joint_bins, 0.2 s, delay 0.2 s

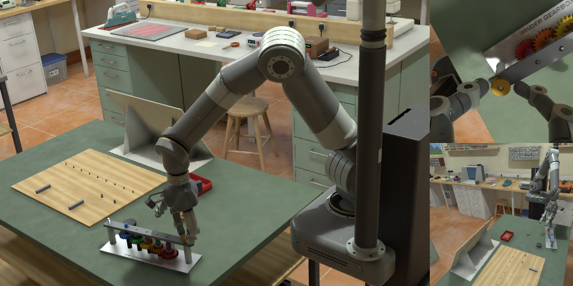R joints -67 25 -36 118 7 51 25, 437 267 109, 0 0 -100, 94 -35 0, 34, tips 0 -30 176, 30 125 157, 0 28 178, -30 124 157. Torso joints 781. Base. Camera -591 1182 1042, 63 -65 -43, -74 -66 -8

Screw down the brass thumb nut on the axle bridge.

144 124 148 128 116 124 61 58 128 128 128 128 128 128 128 128 128 128 128 128 128 128 128 128
